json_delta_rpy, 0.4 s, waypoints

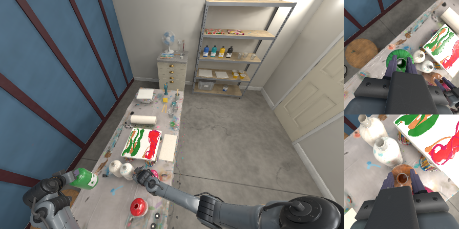R 564 10 186, 56 14 -82, 25 -97 0, 46. L 681 287 396, 56 -8 -82, -14 -99 0, 27. Base. Head -36 48. Camera 224 -46 1078, 54 -39 -74, -59 -81 0

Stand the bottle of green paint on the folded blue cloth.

{"right": {"position": {"x": 1.6, "y": 0.0, "z": 1.0}, "grip": 0.06}, "left": {"position": {"x": 0.5, "y": 0.7, "z": 2.9}, "rotation": {"roll": 0.0, "pitch": -0.2, "yaw": 0.0}, "grip": 0.00}, "base": {"forward": -0.1, "left": 0.2, "turn_left": 0.0}}
